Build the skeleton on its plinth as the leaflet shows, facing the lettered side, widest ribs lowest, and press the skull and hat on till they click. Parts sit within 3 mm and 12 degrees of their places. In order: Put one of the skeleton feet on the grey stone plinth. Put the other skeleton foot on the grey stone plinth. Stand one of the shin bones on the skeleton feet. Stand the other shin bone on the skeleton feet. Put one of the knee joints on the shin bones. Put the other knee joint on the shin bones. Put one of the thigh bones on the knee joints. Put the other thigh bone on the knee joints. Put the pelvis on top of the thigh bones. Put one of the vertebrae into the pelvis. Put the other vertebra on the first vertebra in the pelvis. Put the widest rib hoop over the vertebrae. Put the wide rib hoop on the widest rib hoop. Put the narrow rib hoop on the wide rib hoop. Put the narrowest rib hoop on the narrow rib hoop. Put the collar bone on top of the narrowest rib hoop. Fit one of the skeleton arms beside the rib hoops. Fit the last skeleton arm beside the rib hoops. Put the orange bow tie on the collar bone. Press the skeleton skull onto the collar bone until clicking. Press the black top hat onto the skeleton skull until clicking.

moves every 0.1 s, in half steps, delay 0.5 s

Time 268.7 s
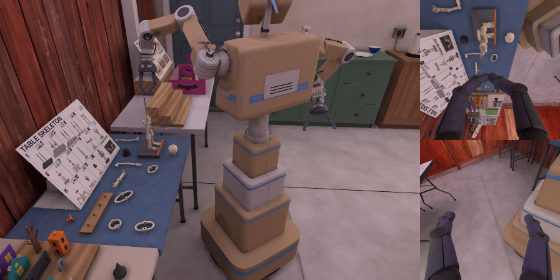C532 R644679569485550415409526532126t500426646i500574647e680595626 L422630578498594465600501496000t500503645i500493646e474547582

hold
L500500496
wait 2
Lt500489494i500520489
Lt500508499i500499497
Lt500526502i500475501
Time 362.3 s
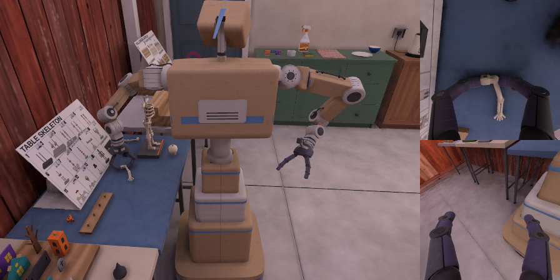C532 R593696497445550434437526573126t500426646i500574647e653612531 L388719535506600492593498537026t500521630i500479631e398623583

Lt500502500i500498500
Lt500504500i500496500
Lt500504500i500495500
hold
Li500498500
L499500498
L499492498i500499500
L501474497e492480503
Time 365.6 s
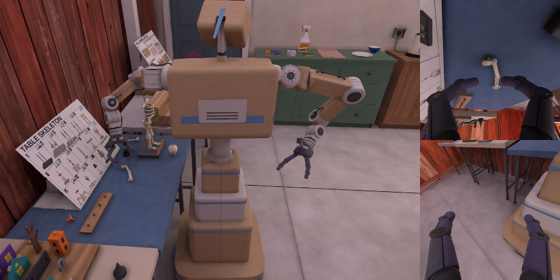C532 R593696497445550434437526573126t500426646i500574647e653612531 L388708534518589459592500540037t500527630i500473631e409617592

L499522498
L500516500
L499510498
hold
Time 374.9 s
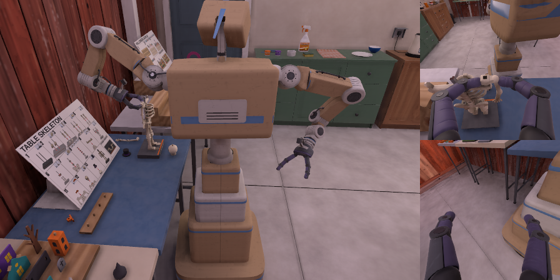C532 R593696497445550434437526573126t500426646i500574647e653612531 L416643562589546496495501400026t500521629i500479630e384561558

hold
L501498497
hold
hold
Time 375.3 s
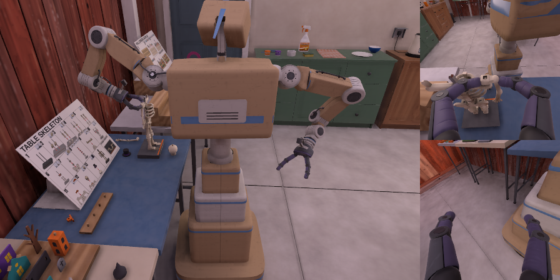C532 R593696497445550434437526573126t500426646i500574647e653612531 L416644562588546496495501400026t500521629i500479630e384561559

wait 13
Lt500497499i500506497
hold
hold
hold
Lt500498499i500503499
Lt500499500i500501500
Lt500502500i500498500
Lt500504500i500496500
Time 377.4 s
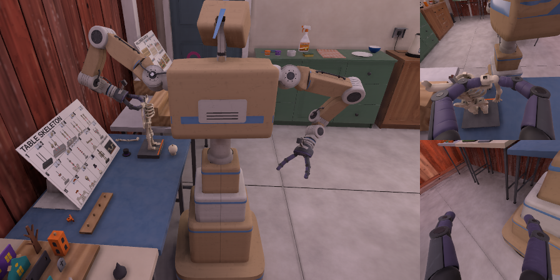C532 R593696497445550434437526573126t500426646i500574647e653612531 L416644562588546496495501400026t500522630i500479629e385561559

Lt500504500
hold
hold
Lt500501500i500499501
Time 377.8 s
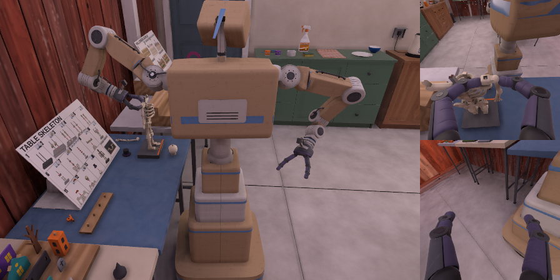C532 R593696497445550434437526573126t500426646i500574647e653612531 L416644562588546496495501400027t500522630i500479630e385561559

L494496499i500499501
L483490499
L468494506500500504500i500499500
L454508517501500516500
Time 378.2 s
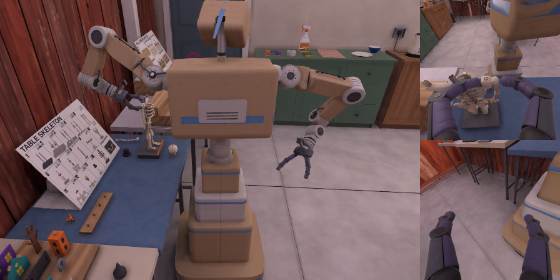C532 R593696497445550434437526573126t500426646i500574647e653612531 L416644562588546496495501400034t500526630i500475630e385561559

L451532531502500529500
L458558545503500538500
L464574556503500546500
L464576560503500550500
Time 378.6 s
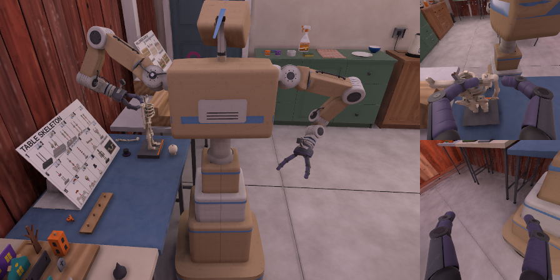C532 R593696497445550434437526573126t500426646i500574647e653612531 L413643562588547496495501400036t500527630i500474631e384561557

L462572559505500549500
L458570561505500549500
L459570563505500549500
L460574565504500547500
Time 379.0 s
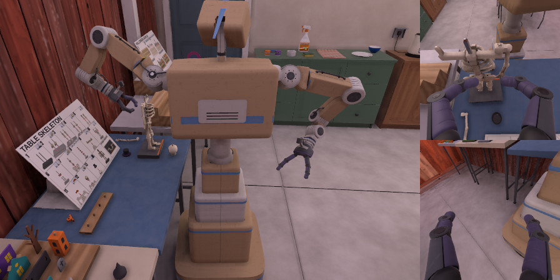C532 R593696497445550434437526573126t500426646i500574647e653612531 L403653571575566496494500400037t500527630i500474630e385562561

L465578562505500546500
L475586558504500545500
L486592549504500545500
L501590535505500542500e584572563
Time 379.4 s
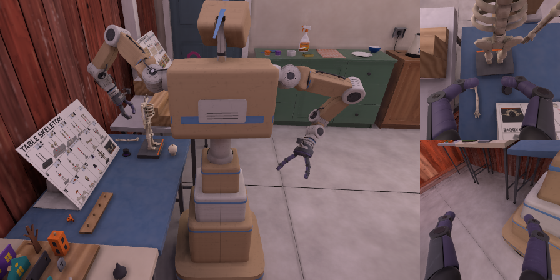C532 R593696497445550434437526573126t500426646i500574647e653612531 L394670585548588497494500400037t500527630i500474630e395564576

L511580521504500537500e588572554
L515562512505500530500e574560536
L509542504504500521500e563544525
L507526500502500515500e550534516
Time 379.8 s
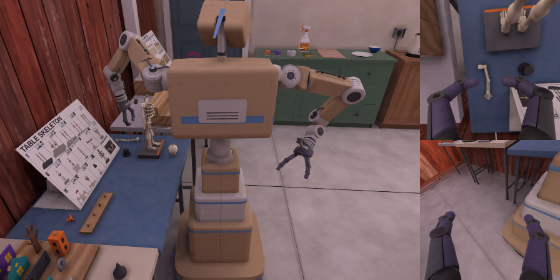C532 R593696497445550434437526573126t500426646i500574647e653612531 L386689598518598499493500400037t500527630i500474630e405573589

L504516500502500511500e534524509
L499510498
L497508499
L499504498
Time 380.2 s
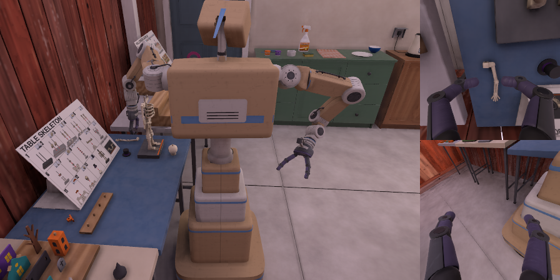C532 R593696497445550434437526573126t500426646i500574647e653612531 L388705603493600501493501400037t500527630i500474630e421588600

hold
hold
L499512498t500503500i500497500
L499528498
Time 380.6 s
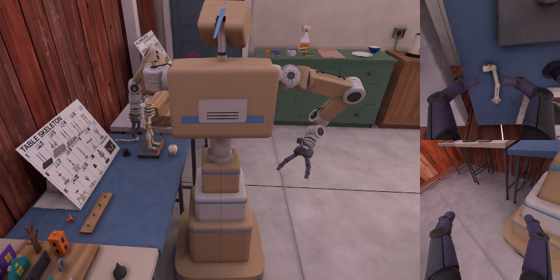C532 R593696497444550434437526573126t500426646i500574647e653612531 L388708604487599502493501400037t500527630i500474630e428593602

L499538498
L497538499498500501500
L497530499
L499520498
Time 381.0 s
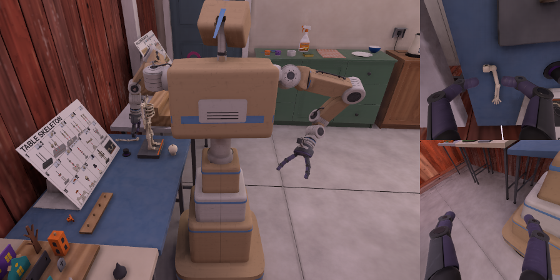C532 R593696497444550434437526573126t500426646i500574647e653612531 L388709604487599502493501400037t500527630i500474630e428594602

L499512498502500499500
L499508498
hold
hold
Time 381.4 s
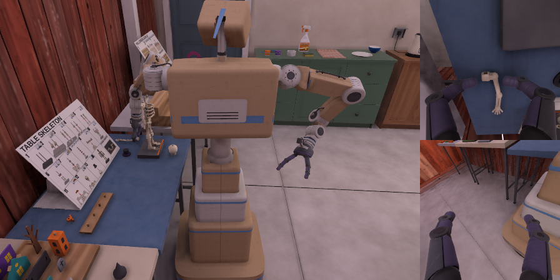C532 R593696497444550434437526573126t500426646i500574647e653612531 L388718604487599501493500400042t500530630i500471630e427601602

Lt500495501i500504501
hold
L501506497
Lt500499500i500501500
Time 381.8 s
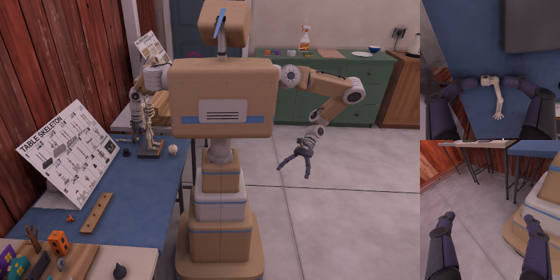C532 R593696497444550434437526573126t500426646i500574647e653612531 L388720604487599501493500400042t500530629i500471629e426604602

Lt500497499i500506499
Lt500494498i500510497
Lt500493498i500510497
L499502498t500495500i500506499
Lt500494499i500507498
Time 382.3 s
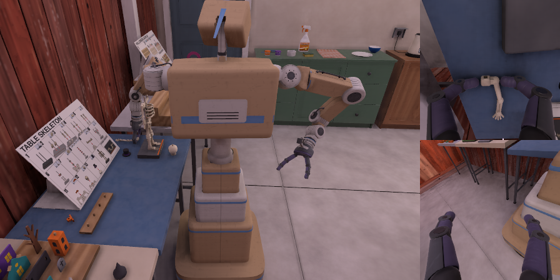C532 R593696497444550434437526573126t500426646i500574647e653612531 L388720604487599501493500400034t500525629i500474629e426604602

Li500508498
Lt500493498i500509497
Lt500493499i500510497
L499502498
hold
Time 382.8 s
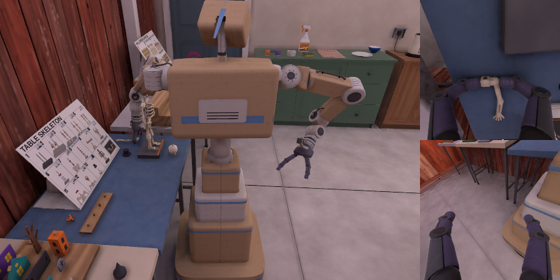C532 R593696497444550434437526573126t500426646i500574647e653612531 L388720604487599501493500400026t500521628i500479628e426604601

hold
L497488499500504500500
L493474500499512498500
L483458499500530496500e501484502
L468444499500548493500e493486500
L453436501496562490500e468478494
L440434502493570488500e447476486
L437430501492576486500
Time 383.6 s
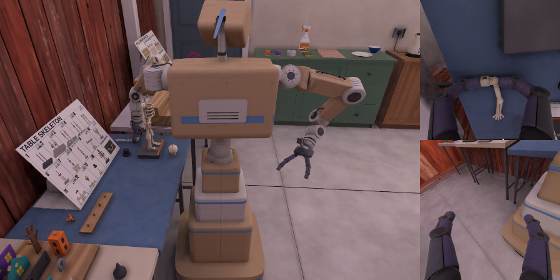C532 R593696497444550434437526573126t500426646i500574647e653612531 L388719604487599501492500400025t500521629i500479629e427603602

L442428498490578487500
L452426495488576489500
L458424493485574491500
L465422493484574493500
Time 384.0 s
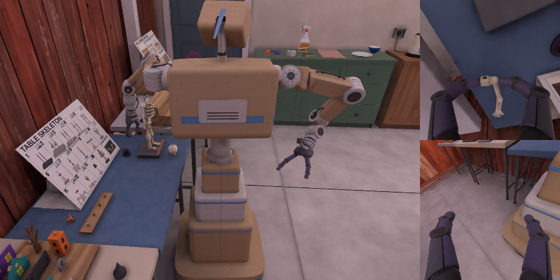C532 R593696497444550434437526573126t500426646i500574647e653612531 L381708604492600503459500409025t500521630i500479629e424599601

L472422494481574496500
L475418494479574497500e494466494
L476420496478572499500e506460499
L475422497479572504500e522468505
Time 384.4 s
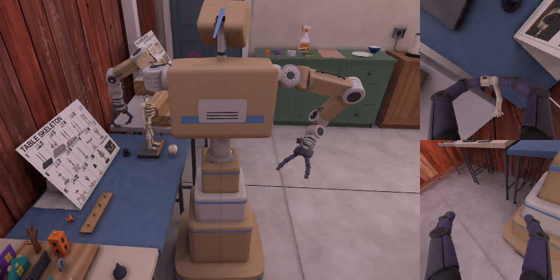C532 R593696497444550434437526573126t500426646i500574647e653612531 L369693604502600497416500445025t500521630i500479629e413594598

L471426499478572507500e532476510
L463428504479574511500e535488511
L454432510481572514500e536500513
L450442515483566515500
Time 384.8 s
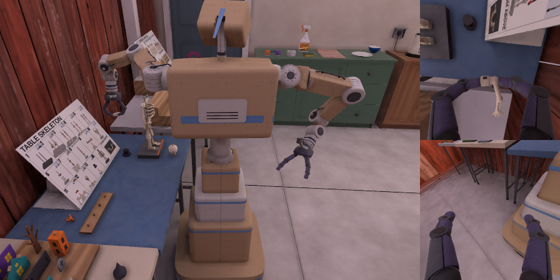C532 R593696497445550434437526573126t500426646i500574647e653612531 L361673603498598480400500507025t500521630i500479629e411585595

L447452517486562516500
L456466513490548514500
L468476508493534511500
L477484505498524508500
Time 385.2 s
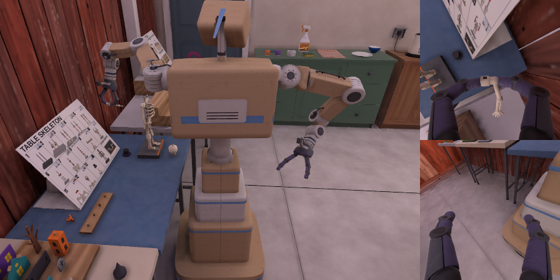C532 R593696497445550434437526573126t500426646i500574647e653612531 L355659604481594471415499553025t500521630i500479629e416582597

L487492501499516506500
L493496500
L494496499
L496498498
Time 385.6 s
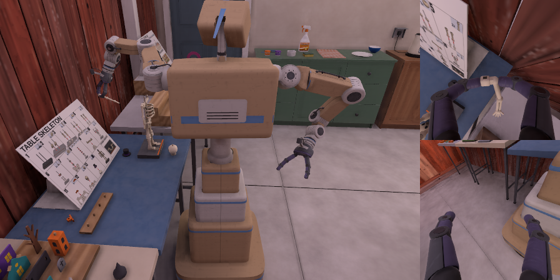C532 R593696497445550434437526573126t500426646i500574647e653612531 L344649608459588475447500585025t500521630i500479629e422584600

hold
Lt500493496
hold
L499496498
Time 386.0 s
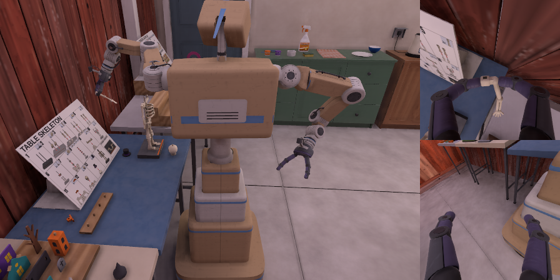C532 R593696497444550434437526573126t500426646i500574647e653612531 L340646609452585479459499591025t500521630i500479629e424586600

R499488498e499490503 L499486498e499490498
R499472498e499474503 L501470497e499476498
R502458499e500460500 L501456497e498462497
R501450497e501452502 L501450497e496458498
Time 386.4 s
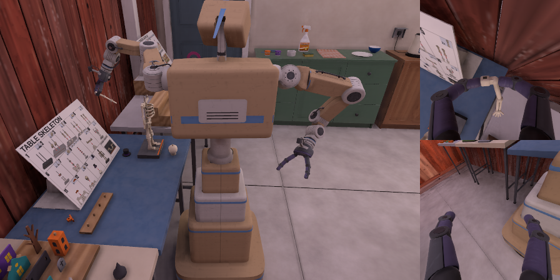C532 R593696497445550434437526573126t500426646i500574647e653612531 L340646609452585479458499591025t500521630i500479629e423586600

R499448498e502450503 L500448496e495456496
R499456498e501460502 L498458497e496462498
R499470498e499472498 L499470498e497472499
R499484498e497488495 Le498484501
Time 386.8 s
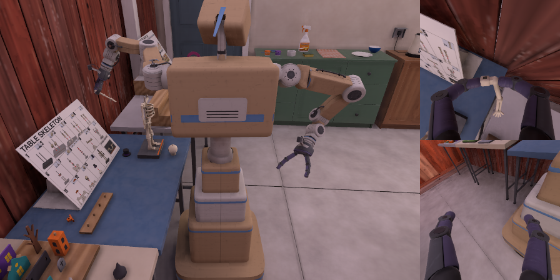C532 R593693497445550434437526573126t500426646i500574647e653609531 L340643609452585479458499591025t500521629i500479629e423584600

hold
hold
hold
hold
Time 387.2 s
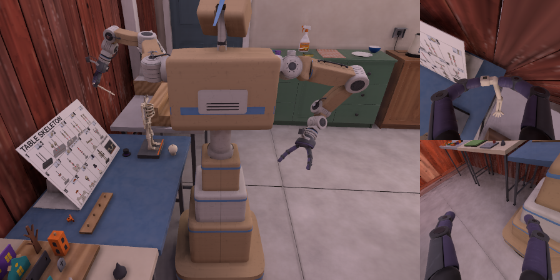C532 R593683497445550434437526573126t500426646i500574647e654599531 L340633609452585479458499591025t500521629i500479629e422574599

hold
B495498496
B487494489
B478489482
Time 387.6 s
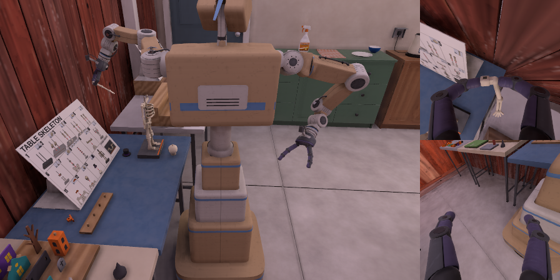C532 R593681497444550434437526573126t500426646i500574647e653597531 L340632609452585479458499591025t500521629i500479629e422573599

L505492492 B469485475
B459481467
B453479462
B446476457
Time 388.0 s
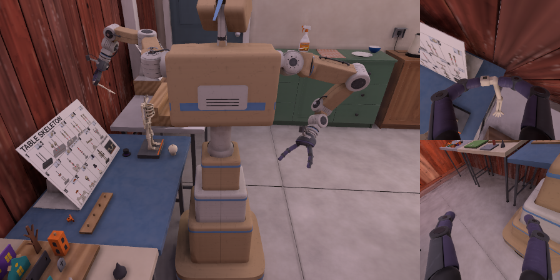C532 R593681496444550434437526573126t500426646i500574647e654597529 L341632610452585479459499591025t500521629i500479629e423572599

B442474454
B440473451
B440473451
B442474453
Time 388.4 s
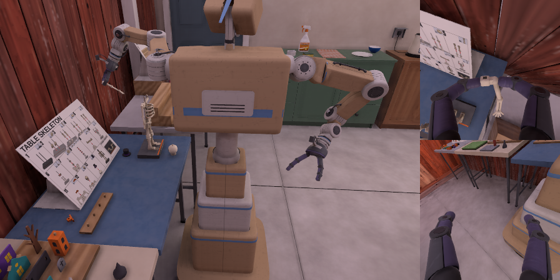C532 R598681469438550440445526579126t500426646i500574647e662597495 L359631608451585484469499595025t500521629i500479629e440572589

B445475456
B448476458
B455480464
B462482469
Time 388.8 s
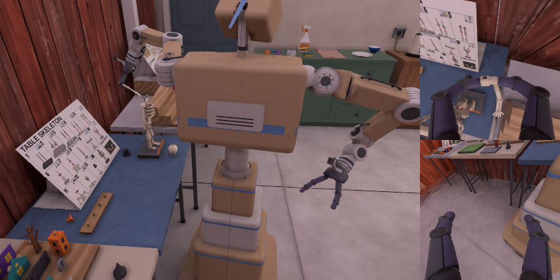C532 R600681435430550449456526586126t500426646i500574647e666597460 L381631603449585491481499598025t500521629i500479629e456572577

B471486477
B480491484
B491496492
hold
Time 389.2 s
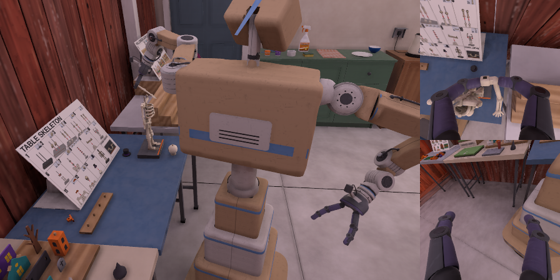C532 R598681401424550458467526591126t500426646i500574647e667597415 L403631596448585498494499600025t500521629i500479629e474572560

hold
hold
hold
hold
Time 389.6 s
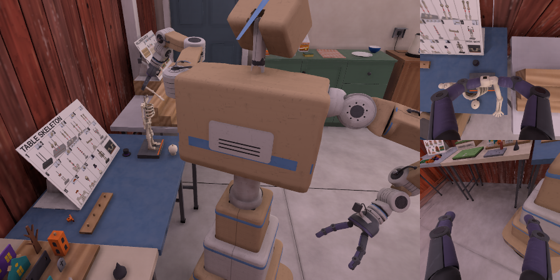C532 R595681384422550463473526593126t500426646i500574647e664597390 L413631591448585501501499600025t500521629i500479629e483572549

hold
hold
L499494498500500507500
L499490498502500518500
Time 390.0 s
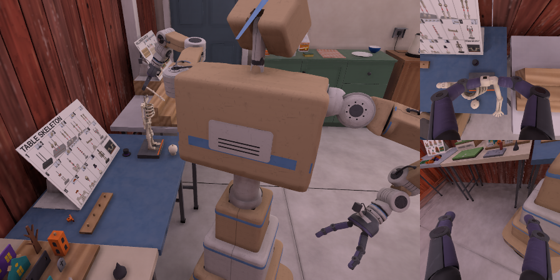C532 R595681384422550463473526593126t500426646i500574647e664597389 L413631592448585501501499600025t500521629i500479629e483572549

L499492498501500532500
L501496497501502547500
L503498498503502557500
L506502499504502563500
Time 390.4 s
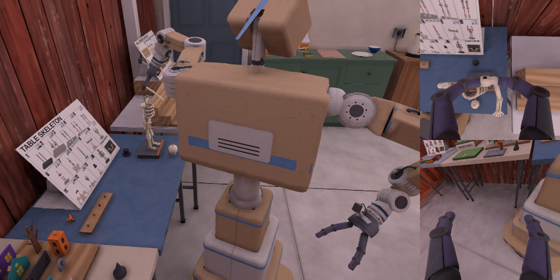C532 R595681384422550463473526593126t500426646i500574647e664597389 L413631592447585501501499600025t500521629i500479629e483572549

L505510497504502559500
L503516498502502553500
L499516498503502543500
L499516498503500531500
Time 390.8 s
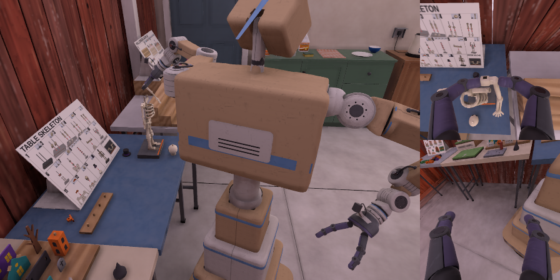C532 R595681384422550463473526593126t500426646i500574647e664597389 L412630592426567502502499600025t500521629i500479629e495583547

L499514498502500522500
L497510499501502516500
L497508499500502512500
L497506499
